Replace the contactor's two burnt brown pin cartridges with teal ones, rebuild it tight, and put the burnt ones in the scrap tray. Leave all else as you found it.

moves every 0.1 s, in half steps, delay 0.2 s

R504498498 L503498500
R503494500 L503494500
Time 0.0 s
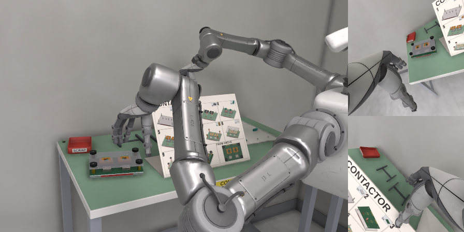C517 R517576589500600500430500572104t509490633i525612635m507613635r489613631e617531604 L477586467500600500570500428103t509510633i525388635m506387635r489387631e521587381

R503484500e496490499 L503484500e499484501
R503470500e496474499 L504468498e500470500
R504458498e496460499 L504456498e500458500
R506448500e497454497 L504446498e497450503
R506440500e496452496 L503440500e494444503
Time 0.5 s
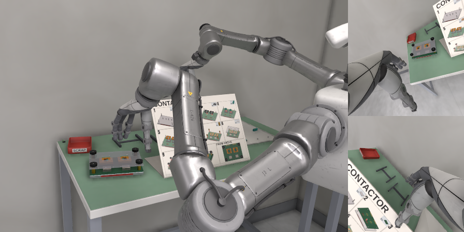C517 R517573589500600500430500572104t509490633i525612635m507613635r489613631e617528604 L477583467500600500570500428103t509510633i525388635m506387635r489387631e521584381

R503446500e496456496 L503446500e496448502
R503454500e494460497 L504454501e499454501
R503454500e496458499 L504452501e499454501
R503452500e496456499 L503452500e499454501
R503450500e497454497 L504450498e499452501
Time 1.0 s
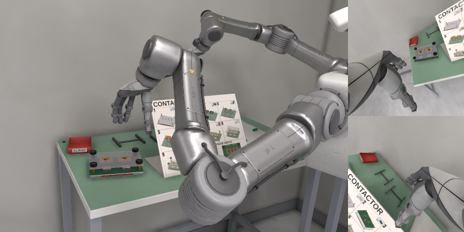C517 R517559589500600500430500572104t509490633i525612635m507613635r489613631e617516603 L477569467500600500570500428103t509510633i525388635m506387635r489387631e520571382

R506452500e497456497 L504452498e499454501
R506454500e496460499 L503454500e499454501
R503456500e496460499 L503456500e499456501
R503456500e494458497 L504456501e500454500
R503462500e496462499 L506460500e500460500
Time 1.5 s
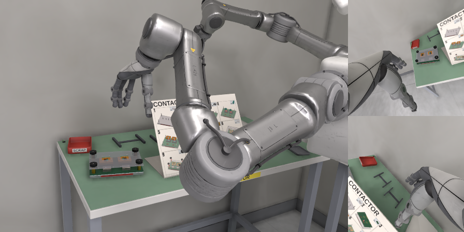C517 R517547589500600500430500572104t509490633i525612635m507613635r489613631e617504603 L477557467500600500570500428103t509510633i525388635m506387635r489387631e520560382

R506472500e496472502 L504472498e503470500
Re494488500 L503486500
R503496500
hold
hold
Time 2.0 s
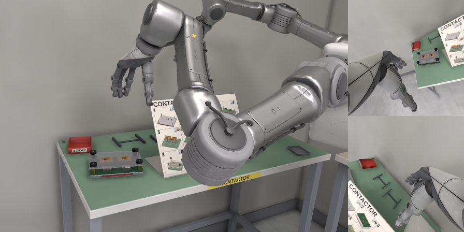C517 R517540589500600500430500572104t509490633i525612635m507613635r489613631e617495604 L477551467500600500570500428103t509510633i525388635m506387635r489387631e521551381

hold
hold
B502504498
B506512495
B511521491
B516529488
